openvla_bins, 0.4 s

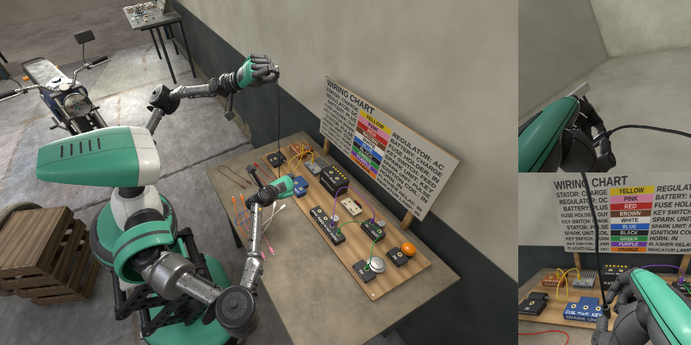R 84 39 1046, -1 3 100, 92 -38 1, 9, tips 18 30 106, 18 64 107, 6 43 74, -10 41 66, -21 39 60. L 64 -286 770, 100 -8 -4, 4 6 100, 0, tips 18 -36 105, 19 -57 107, 6 -45 63, -10 -43 56, -22 -42 51. Base. Camera 984, -8 -69 -72

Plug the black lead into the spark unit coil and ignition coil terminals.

129 127 128 128 128 128 3 128 129 128 129 123 128 128 128 128 128 128 128 128 128 128 128 128 128 128 128 128 0 128 128 128 128 128 128 128 128 128 128 128 128 128 128 128 128 128 128
